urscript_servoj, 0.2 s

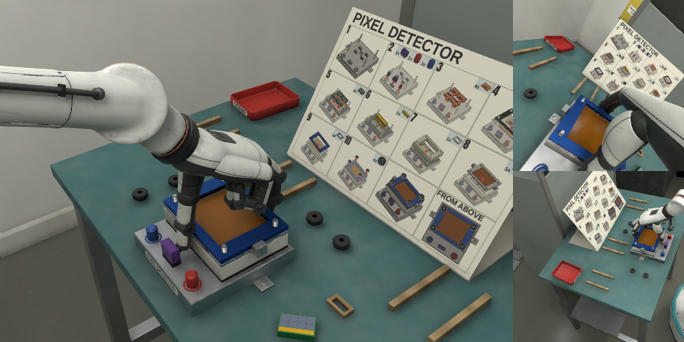R joints 10 -17 130 -14 35 -1, 519 -70 59, 0 0 -100, 97 -24 0, 124, tips 21 -10 177, 34 136 178, 9 135 178, -14 59 81, -31 58 74. Torso joints 355. Base. Camera 68 -517 611, 61 52 -59, 64 -77 -2
servoj([0.1772, -0.2887, 2.2625, -0.2429, 0.6077, -0.0251])
rq_move(22)
set_thumb([0.021, -0.010, 0.177])
set_index([0.034, 0.136, 0.178])
set_middle([0.009, 0.135, 0.178])
set_ring([-0.014, 0.059, 0.081])
set_little([-0.031, 0.058, 0.074])
set_torso([0.355])
set_base([0.000, 0.000, 0.0000])

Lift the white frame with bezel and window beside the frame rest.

servoj([0.1742, -0.2923, 2.2602, -0.2474, 0.6146, -0.0226])
rq_move(12)
set_thumb([0.022, -0.010, 0.177])
set_index([0.034, 0.141, 0.178])
set_middle([0.009, 0.141, 0.178])
set_ring([-0.014, 0.058, 0.089])
set_little([-0.030, 0.057, 0.078])
set_base([0.000, 0.000, 0.0005])
